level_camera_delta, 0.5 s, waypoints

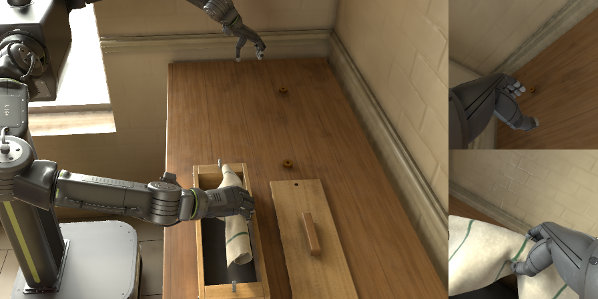R 30 754 745, 39 85 36, 88 -46 12, 30, tips 13 15 104, 18 61 106, 3 54 104, -10 55 102, -23 53 92. L 79 730 1401, 0 100 1, -97 0 -24, 57, tips 13 -4 104, 18 -74 105, 3 -74 105, -11 -75 102, -24 -76 91. Base. Camera 893, 0 62 78, 100 0 0

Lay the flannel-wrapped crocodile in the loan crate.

R488542499496500508485t500513498i499489498m500497499r500499500l500500500 L500500500500500500501t500500500i500500500l500501501 B500500500
